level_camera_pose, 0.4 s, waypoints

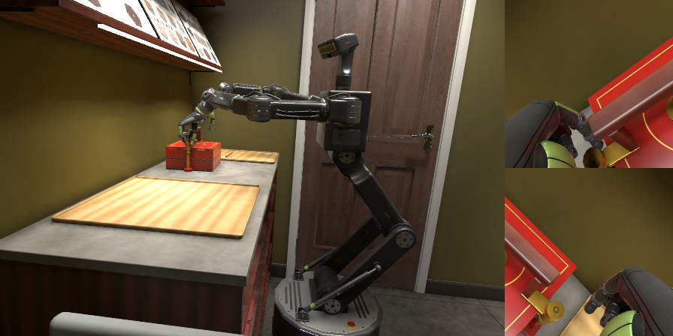R -240 163 1667, 0 100 0, -99 0 -10, 22, tips 15 21 124, 16 73 125, 6 43 74, -10 40 66, -21 39 59. L -271 204 1392, 0 100 0, 100 0 -5, 3, tips 2 -35 125, 27 -61 125, 7 -44 75, -10 -42 67, -21 -41 60. Base. Camera 1196, 1 22 98, 100 -4 0
R440541667500600500401500490022t500500500i500500500m500500500r500500500l500500500 L432551598500600500600500495003t500500500i500500500m500500500r500500500l500500500 B500500500

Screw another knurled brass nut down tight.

Rr500500499 L432551598500600500600500495007t496504500i504497500l500500499
